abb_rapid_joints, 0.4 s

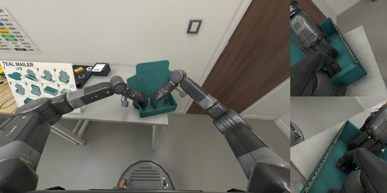R joints 57 26 -51 83 81 -90 -59, 475 -94 871, 3 -12 -99, -23 96 -12, 50, tips 15 14 125, 21 79 125, 4 80 125, -13 80 121, -27 82 109. L joints 70 35 -77 100 -100 58 165, 449 36 879, 0 4 -100, -25 97 4, 20, tips 15 -30 124, 21 -65 124, 4 -66 124, -12 -66 121, -27 -65 109. Torso joints 295. Base. Camera 90 1 1384, 67 1 -74, 1 -100 0
T_ROB_R: MoveAbsJ [57.0,25.7,-50.7,82.7,81.3,-89.8,-58.9], vmax, fine, tool0;
T_ROB_R: g_MoveTo 50.2;
T_ROB_R: Set_thumb [15.1,14.3,124.6];
T_ROB_R: Set_index [21.3,79.3,125.4];
T_ROB_R: Set_middle [4.0,79.6,125.4];
T_ROB_R: Set_ring [-12.6,80.0,121.2];
T_ROB_R: Set_little [-27.0,81.7,109.2];
T_ROB_L: MoveAbsJ [69.7,34.6,-77.3,99.9,-100.3,58.5,165.4], vmax, fine, tool0;
T_ROB_L: g_MoveTo 20.5;
T_ROB_L: Set_thumb [15.1,-30.3,123.5];
T_ROB_L: Set_index [21.2,-65.4,124.1];
T_ROB_L: Set_middle [4.0,-66.0,124.3];
T_ROB_L: Set_ring [-12.3,-65.5,121.5];
T_ROB_L: Set_little [-27.4,-65.2,109.1];
Set_torso [295.2];
Set_base [0.0,0.0,0.0];

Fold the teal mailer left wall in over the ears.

T_ROB_R: MoveAbsJ [56.7,25.7,-51.5,82.6,80.3,-89.6,-59.0], vmax, fine, tool0;
T_ROB_R: g_MoveTo 51.7;
T_ROB_R: Set_thumb [15.2,14.4,124.7];
T_ROB_R: Set_index [21.8,82.8,125.5];
T_ROB_R: Set_middle [4.1,78.6,125.5];
T_ROB_R: Set_ring [-12.6,79.8,121.2];
T_ROB_R: Set_little [-27.1,81.5,109.2];
T_ROB_L: MoveAbsJ [69.6,34.7,-77.5,99.6,-99.9,58.9,165.0], vmax, fine, tool0;
T_ROB_L: g_MoveTo 4.8;
T_ROB_L: Set_thumb [16.0,-37.4,121.1];
T_ROB_L: Set_index [21.2,-61.9,123.2];
T_ROB_L: Set_middle [4.0,-63.5,123.5];
T_ROB_L: Set_ring [-12.3,-63.3,121.5];
T_ROB_L: Set_little [-27.9,-65.8,109.1];
Set_base [0.0,-0.1,0.0];
